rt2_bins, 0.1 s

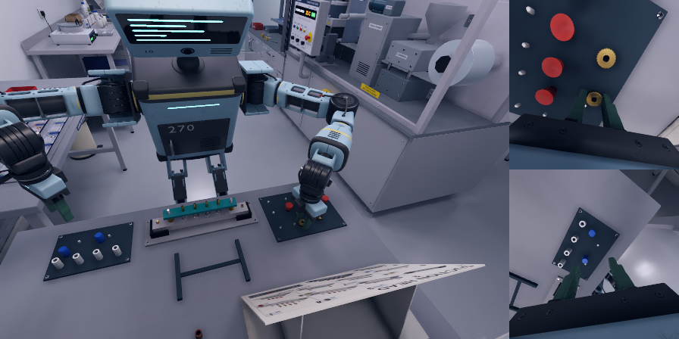R 410 -382 152, 0 0 -100, -71 -70 0, 52. L 519 284 23, 0 0 -100, 98 18 0, 27. Base. Camera 947 -57 657, -73 27 -63, 30 95 6

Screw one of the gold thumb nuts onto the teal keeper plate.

0 128 128 128 128 128 128 134 128 128 132 128 128 129 254 128 128 128
